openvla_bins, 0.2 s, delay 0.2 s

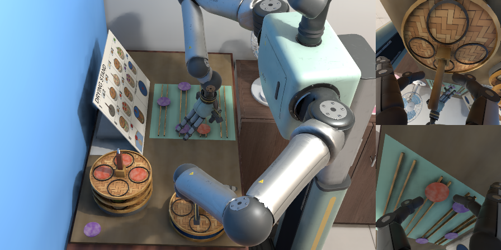R 58 0 1825, -9 65 76, -81 39 -44, 57, tips 0 -38 135, 23 101 131, 0 36 137, -23 103 129. L 45 225 1504, 18 26 95, -98 1 19, 50, tips 0 35 130, 23 -98 133, 0 -33 132, -23 -103 129. Camera 1332, 2 -71 -71

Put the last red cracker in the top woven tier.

128 131 131 128 128 128 115 128 128 128 128 128 128 128 128 128 128 128 128 128 128 128 128 128 128 102 128 128 128 128 128 128 128 128 128 128 128 128
